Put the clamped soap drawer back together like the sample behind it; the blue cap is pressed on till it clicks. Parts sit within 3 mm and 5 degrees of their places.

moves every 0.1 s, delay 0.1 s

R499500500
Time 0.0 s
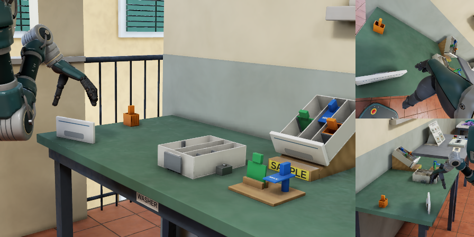C512 R421569613500600500597500526096t515488623i521606624m504606625r487607622l472604602e396570540

hold
Ri501500500r500489501l500498501
Ri502500500m501500500r500458494l502476507
Rm502500500r502436467l506446496
Rr503448447l507438468
Ri501500500r502476454l504461454
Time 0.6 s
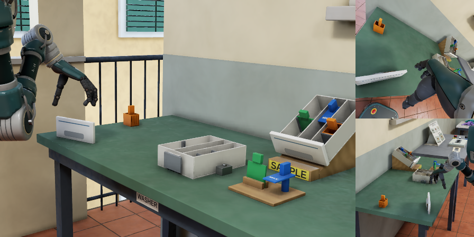C512 R421569613500600500597500526096t515488623i522605624m504606625r487579621l473591608e396570540

Rr501496475l502487462
Rr500500493l500501484
Ri500498501r500500496l501500495
R498496504500498500500t500506501i500491501m500494500r500500498l501500497
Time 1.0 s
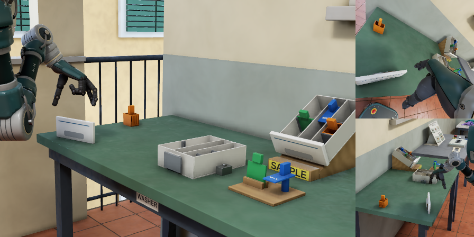C512 R421569613500600500597500526096t515488623i524605624m506606625r490540568l478539562e396570540

R497490511500495500500t500511501i500486501m500488500
R495489517500490500500t500511501i500488500m500488500l500500499e509496514
R494493519500485500500t500512500i500490499m500488500e519496510
R494497519500482500500t500513500i500489500m500488500e527496505
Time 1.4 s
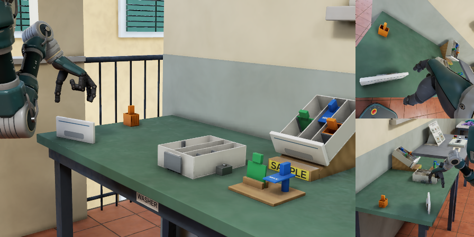C512 R420566617500600500594500533082t515497624i524592626m506596625r490540566l479539560e398569544

R494499519500481500500t500513500i500488500m500488500e530495504
R494502518501481500500t500513500i500494500m501488500e530494502
R494506517501481500500t500504500i500495500m501495500e529494499
R494511516500481500500t500503500i500497500m500495500e529493495
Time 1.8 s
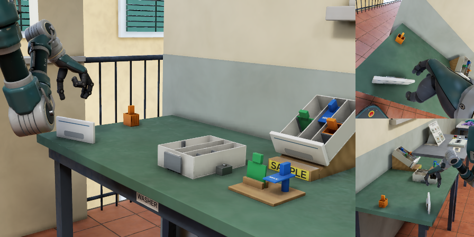C512 R418565625500600500582500557054t515512624i523580625m506582625r490540566l479539560e410567545

R495515514500481500500t500499500i500499500m500499500e530492493
R496518510500482501500t500509499i500496500m500494499r500500499l500500499e531492489
R497521507501483501500t500502500i500499500m500499500r500501500l501500500e531492486
R498521504501487500500t500506499i500496499m500496499e528491487
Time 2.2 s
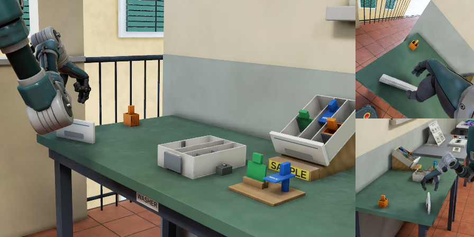C512 R416571631500600499564500577047t515515624i523577625m506577625r490540566l478539560e422563543

R498519502501493500500t500498500i500501500m500502500r500500501e523492491
R498513501e515494495
R499506500
R499501500500500500500
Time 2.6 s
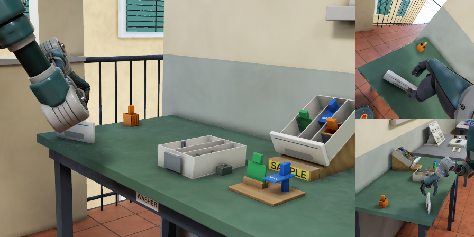C512 R416579632500600500554500584043t515518624i524576625m506576625r490540566l479539560e432560539

hold
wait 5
R500506500t500503500i500497500m500497500
R502513500t500505500i500495500m500496500
R502518500m500496500
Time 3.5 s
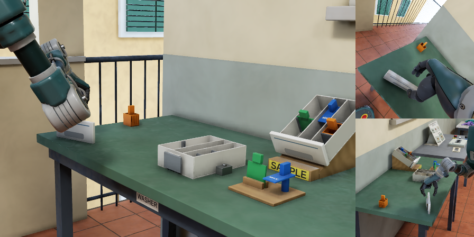C512 R416579632500600500554500584045t515517624i524576625m507577625r490540566l479539560e432560538

R501518500t500504500i500495500m500496500
R500514499t500503500i500495500m500496500
R499509499i500495500m500496500
Rt500503500i500495500m500496500
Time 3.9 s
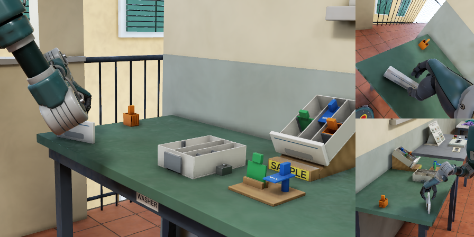C512 R417586632500600500554500584034t515522624i523571625m506572625r490540566l479539560e431561536

Rt500503500i500495500m500496500
Rt500503500i500495500m500496500
Rt500503500i500495500m500496500
Rt500503500i500495500m500496500
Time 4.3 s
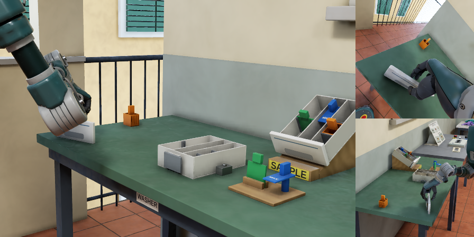C512 R417588632500600500554500584025t515525624i524564625m506567625r490540566l479539560e431562535

Rt500504500i500495500m500496500
Ri500495500m500496500
Rt500504500i500495500m500496500
Rt500504500i500494500m500496500
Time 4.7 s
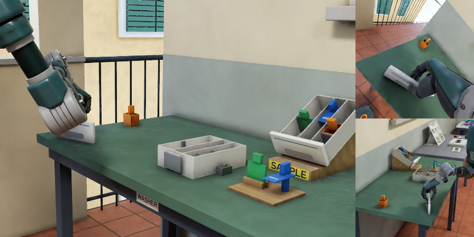C512 R417588632500600500554500584015t515530624i524558626m506562625r490540566l479539560e431562535

Rm500496500
Rt500499500i500500499m500496500
R499497500m500496500
R500492499m500496500
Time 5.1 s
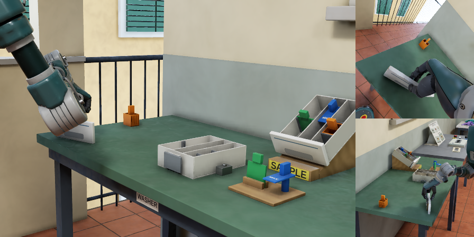C512 R417587632500600500554500584011t515530625i524555626m506557625r490540566l479539560e431561535

R502480498m500495500
R504471495500501501500t500504499i500499500m500499499
R510467488500502501500t500509498i499497499m499498498r500500498l500500499e512493501
R518469481500503500500t501514497i499494499m499497498r500500497l500500497
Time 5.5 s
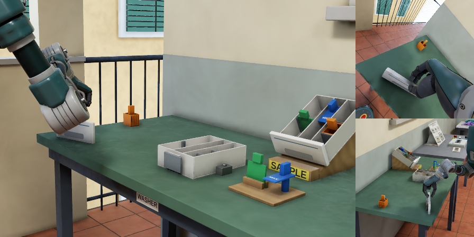C512 R418580631500600500554500584009t516530624i524555625m506552625r490540566l479539560e432561536

R527473472500504499500t499500501i500499501m500499501r500501500l499500500
R532478465499504500500t499500502i500498501m501499502r500500501l500500501
R536484460499504500500t499499502
R538490458500504500500t500504500m500499500
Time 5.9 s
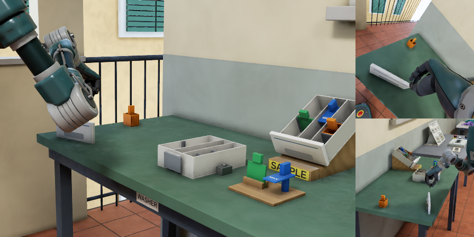C512 R428569620500600500558500581001t515536624i524553626m506551625r490540565l478539559e439558529

R540495459500505500500t500506500e514489451
R541498460499505500500t500502499m500499499e512486450
R541500461499504500500t500506498i500497499m500497499r500500499l500500499e508484449
R539501460500504500500t501511496i499494498m499495498r500500497l501500497e503483448
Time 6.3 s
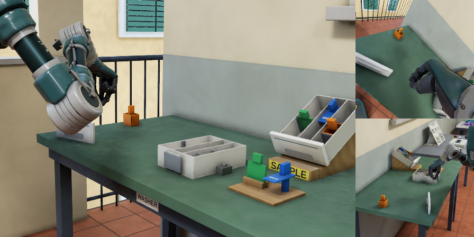C512 R445566602500600500564500577000t515540625i523551626m506551625r490540566l479539560e444554509

R539500460500505499500t501513495i499493497m499494497
R540499461500505499500t501512496r500500497
R541499462500504500500r500500497l501500497
R541500462500504500500i498495498
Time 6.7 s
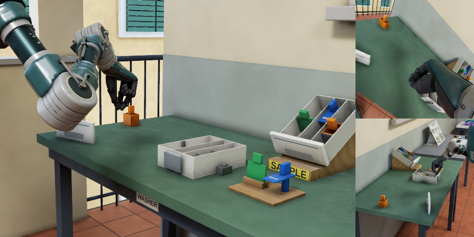C512 R462566584500600500569500573000t515542623i524549625m506549625r490540563l479539557e444546488

R540501461500505500500r500500497
R539501460499505500500r500500497l500500498
R539502460499504500500l500500498
R538502461500504499500r500501498l500501498
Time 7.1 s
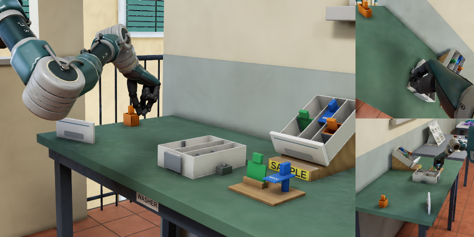C512 R479566567499600500573500568000t515543624i524549625m506549625r491540560l479539554e441537472

R534504465500504499500
R528505471500503500500r499501499l500501499
R520507480500502500500r499501499l500501499
R513508488
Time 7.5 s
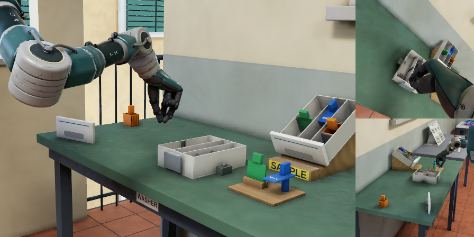C512 R493568552499600500576500565000t515543624i524549625m506549625r490541558l479540552e438529463

R506506495r500501499l500501499
Rr500501499l500501499
Rr500501499
Rr500502499
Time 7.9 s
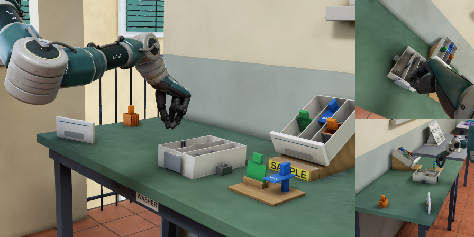C512 R497570548500600500577500564000t515543624i524549625m506549625r490541557l478541551e437528461

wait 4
R498499501
hold
hold
hold
Rt501507497i499497499m500498498r500500501l500500501
Rt500494500i502509501m500510501r500499502l501498502
Rt500480501i501520501m501522502r500498505l501498505
Rt500477501i501522501m501525502r500497508l501498507
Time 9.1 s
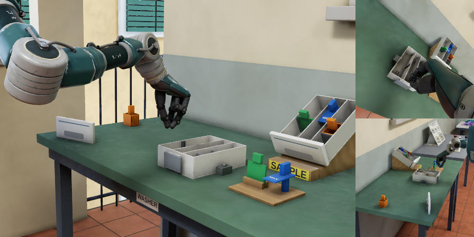C512 R497570548500600500577500564000t515542623i524550625m506550625r490543556l478542551e437528461

Rt500479501i500514500m500518500l500499506
Rt500489500i499511499m500509499r500499505
Rl500500502
hold
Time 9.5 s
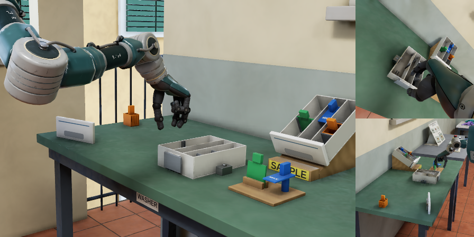C512 R497570548500600500577500564040t515518624i525572626m507575626r490540565l479539558e437528461

hold
hold
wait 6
R491495508
R482492517500499500500
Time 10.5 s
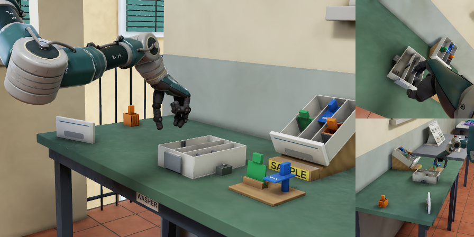C512 R497570548500600500577500564045t515517624i524577625m507577625r490540566l479539559e437528461

R471492527500497500500
R464494534500496500500e507512515
R461496538500496500500
R461498539500496500500
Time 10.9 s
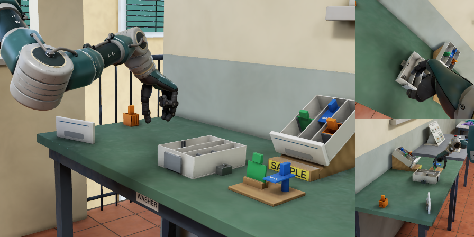C512 R487568558500600500575500566045t515517624i524577625m507577625r490540566l479539559e439532466

R460499540500496500500
R460500541500495500500
R461500541500495500500
R462500540499496500500
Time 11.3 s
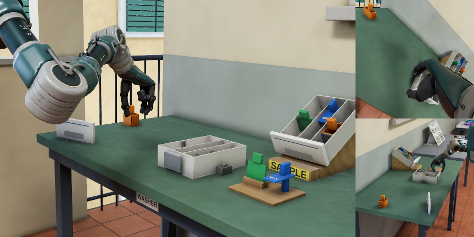C512 R471567575500600501571500571045t515517624i524577625m507577625r490540566l479539559e442541479

R461500540500496500500
R460500540500495500500
R459500539500495500500
R460500539500496500500e498513545
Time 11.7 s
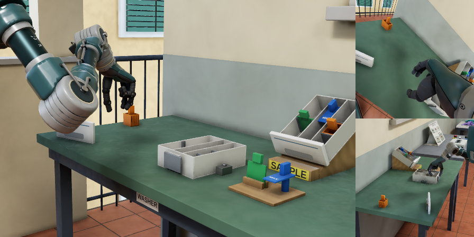C512 R458567590500600500567500575045t515517624i524577625m507577625r490540566l479539559e444550497

R459500539500496500500e496511546
R459500540500495500500e493510548
R459502540500495500500e490509547
R460504540500496500500e488507545
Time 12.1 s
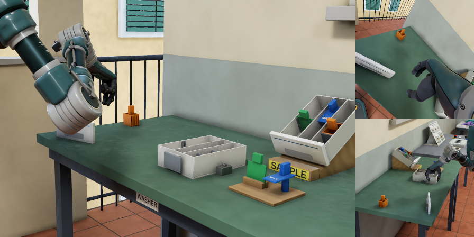C512 R441567607500600500562500579045t515517624i524577625m507577625r490540566l479539559e442556517

R462507539500496500500
R463510537500496500500
R469515531500496500500
R476519524
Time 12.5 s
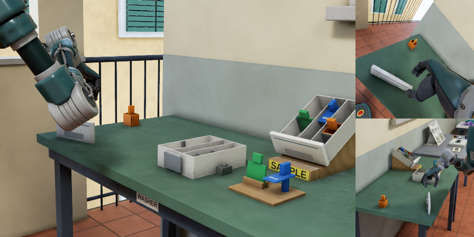C512 R424570625500600499556501583045t515517624i524577625m507577625r490540566l479539559e437558535

R485519514501499500500
R492517506501499500500
R497510501
hold
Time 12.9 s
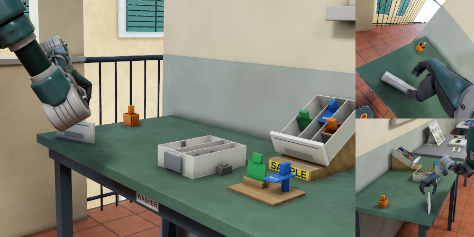C512 R417578633500600500554500584045t515517624i524577625m507577625r490540566l479539559e432560539

hold
hold
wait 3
R500500499
hold
